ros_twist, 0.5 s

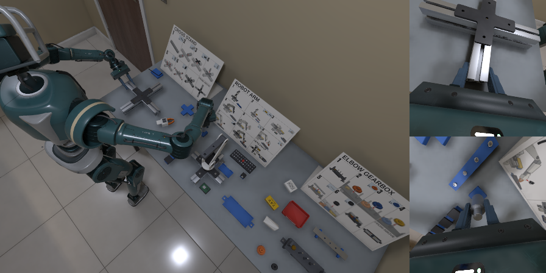R 450 -458 82, 1 0 -100, 72 -69 0, 29. L 469 114 24, -17 -72 -68, -97 23 1, 40. Base. Camera -97 -740 1158, 41 20 -89, 53 -85 5

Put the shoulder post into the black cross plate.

right_twist: {linear: {x: -0.007, y: 0.181, z: 0.051}, angular: {x: -0.05, y: -0.18, z: 0.44}}
right_gripper: {position: 0.016}
left_twist: {linear: {x: 0.000, y: 0.000, z: 0.000}, angular: {x: 0.00, y: 0.00, z: 0.00}}
left_gripper: {position: 0.028}
cmd_vel: {linear: {x: 0.000, y: 0.000}, angular: {z: 0.000}}
